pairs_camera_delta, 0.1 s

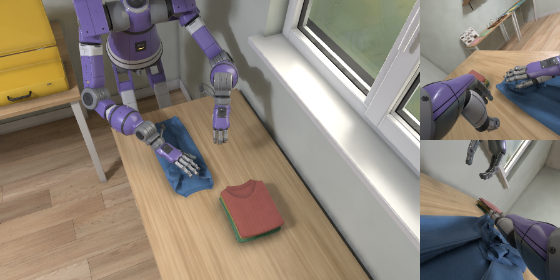R -117 124 1465, 31 78 54, 73 17 -66, 30, tips 56 104 75, 27 144 97, 5 154 101, -17 144 97. L 28 -19 1405, -4 63 78, -1 -78 63, 40, tips 15 -19 124, 21 -75 125, 4 -75 125, -12 -75 122. Base. Camera 2013, 3 -63 -77

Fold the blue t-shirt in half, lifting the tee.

R: position x=-5 y=-14 z=-15 rotation rx=+1.8 ry=-1.4 rz=+1.9 grip=-1 thumb thumb_x=-1 thumb_y=+0 thumb_z=+0 index index_x=+0 index_y=-1 index_z=+0 middle middle_x=+0 middle_y=+0 middle_z=+0 ring ring_x=+0 ring_y=+0 ring_z=+0 | L: position x=+0 y=+0 z=+0 grip=+1 thumb thumb_x=+0 thumb_y=+0 thumb_z=+0 index index_x=+0 index_y=+0 index_z=+0 middle middle_x=+0 middle_y=+0 middle_z=+0 ring ring_x=+0 ring_y=+0 ring_z=-1 | base forward=+0 left=+0 turn_left=+0.0
